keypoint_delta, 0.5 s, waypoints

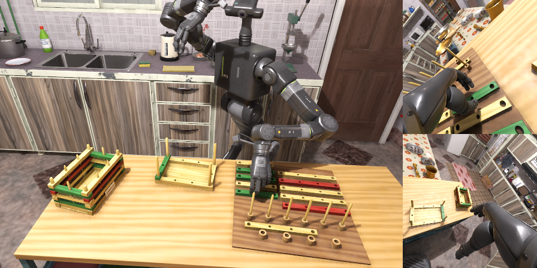R -34 304 1134, 0 100 0, -78 0 -63, 96, tips 15 -12 123, 21 106 124, 4 106 125, -13 107 122, -28 104 102. L 221 754 791, 0 100 0, 14 0 99, 30, tips 15 -24 125, 23 -70 126, 6 -69 125, -10 -40 66, -21 -39 60. Base. Camera 806, 1 54 84, 100 -2 0

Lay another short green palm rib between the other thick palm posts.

R500500500t500500500 L501528499500499497501499505t500500500m500500500r500500499l500499500 B500500500
